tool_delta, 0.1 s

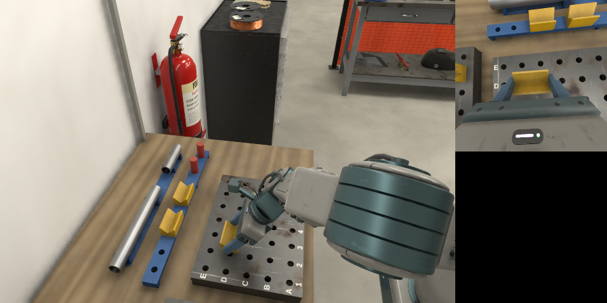R -6 667 494, -54 84 11, 21 0 98, 70. Base. Camera 1597, -1 63 78, 100 2 0

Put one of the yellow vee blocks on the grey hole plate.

R499500501500500500490
